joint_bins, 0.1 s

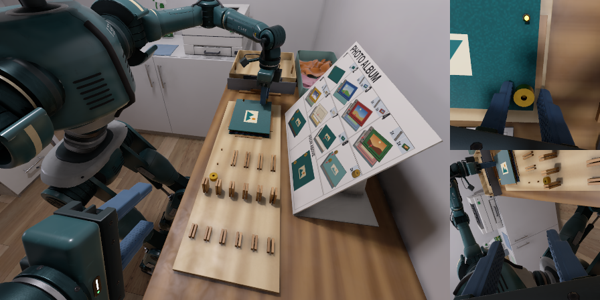R joints 123 95 -117 114 -31 77 15, 333 -277 1064, 0 89 -47, 0 -47 -89, 51. L joints 90 58 -95 96 -91 85 28, 478 309 904, 0 0 -100, 19 98 0, 30. Torso joints 364. Base. Camera 476 -388 1316, -15 69 -71, 98 20 -2

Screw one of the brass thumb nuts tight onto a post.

122 128 134 128 129 128 128 117 132 128 123 128 130 127 173 70 127 128 128 128
